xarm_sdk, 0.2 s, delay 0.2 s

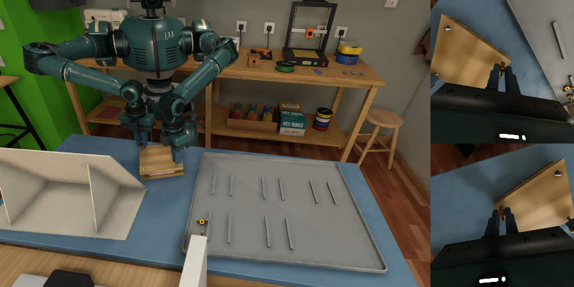R 433 -93 66, 1 0 -100, 38 93 1, 14. L 553 24 69, 0 0 -100, 93 37 0, 14. Base. Camera 1225 -16 620, -78 21 -59, 24 97 3
right.set_servo_cartesian([433.2, -92.7, 66.3, 179.7, 0.6, 157.9])
right.set_gripper_position(105)
left.set_servo_cartesian([553.3, 24.0, 68.6, 179.9, -0.2, 111.5])
left.set_gripper_position(105)
base.move(0.0, 0.0, 0.0)

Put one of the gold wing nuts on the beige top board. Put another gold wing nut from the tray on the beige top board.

right.set_servo_cartesian([432.2, -92.6, 59.8, 179.6, 0.5, 158.0])
right.set_gripper_position(68)
left.set_servo_cartesian([553.1, 24.3, 61.7, 179.9, -0.3, 111.5])
left.set_gripper_position(72)
base.move(0.1, 0.2, 0.0)
